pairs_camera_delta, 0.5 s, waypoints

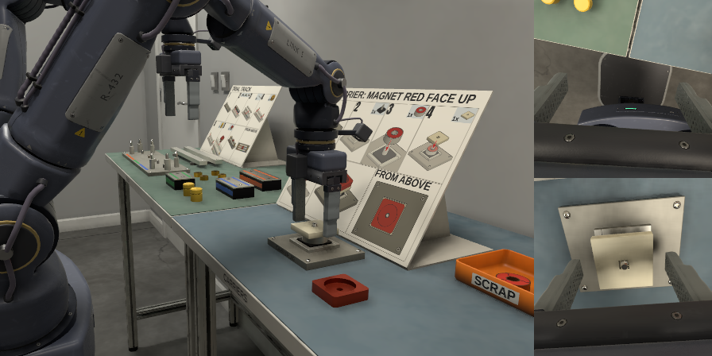R 77 71 761, 0 98 20, 45 18 -87, 84. L -178 -137 956, -1 98 20, 55 17 -82, 110. Camera 275, 1 -98 -20

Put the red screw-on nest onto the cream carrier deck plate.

R: position x=+1 y=-18 z=-4 rotation rx=+0.0 ry=-1.5 rz=-0.3 grip=+1 | L: position x=+0 y=+0 z=+0
